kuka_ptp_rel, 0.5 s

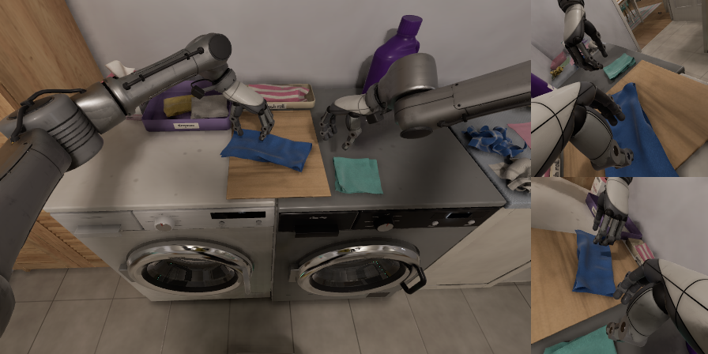R joints 101 66 -120 116 57 -21 53, 650 -187 102, 0 0 -100, 76 65 0, 39, tips 14 23 134, 25 78 135, 6 79 135, -11 79 132. L joints 72 33 -57 71 104 -73 -53, 712 41 74, 0 0 -100, 15 99 0, 47, tips 13 -19 134, 24 -82 136, 6 -82 135, -11 -82 131. Torso joints 702. Base. Head 0 49. Camera 135 -1 547, 66 0 -76, 0 -100 0

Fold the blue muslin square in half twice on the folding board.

R: PTP_REL {A1 0.71, A2 1.40, A3 -1.07, A4 1.18, A5 0.72, A6 1.03, A7 -2.08}
R: GRIP(39.1)
L: PTP_REL {A1 1.98, A2 -9.46, A3 0.32, A4 -13.20, A5 0.51, A6 -4.62, A7 -12.55}
L: GRIP(42.6)
L: SET_thumb({thumb_x 0.5, thumb_y 1.8, thumb_z 0.1})
L: SET_middle({middle_x 0.0, middle_y 1.5, middle_z -0.5})
